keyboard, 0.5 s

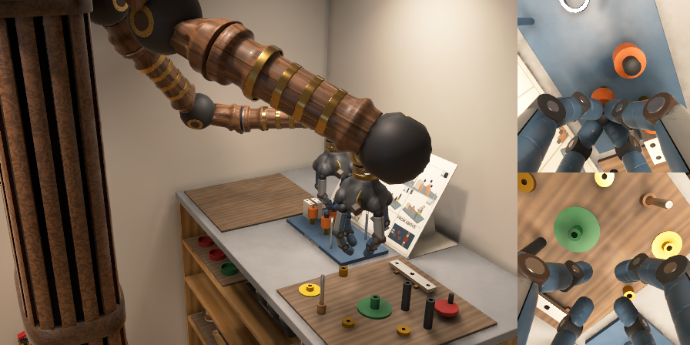R 241 665 1220, 0 100 0, -45 0 89, 40, tips 0 -30 179, 30 0 179, 0 30 179, -30 0 179. L 226 737 1619, 0 100 0, -70 0 -72, 9, tips 0 14 177, 14 0 177, 0 -15 177, -14 0 177. Base. Camera 826, 0 36 93, 100 1 0

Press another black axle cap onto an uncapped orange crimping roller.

R> x1 L> d1 f10 s1 x9 middle 0 2 -2
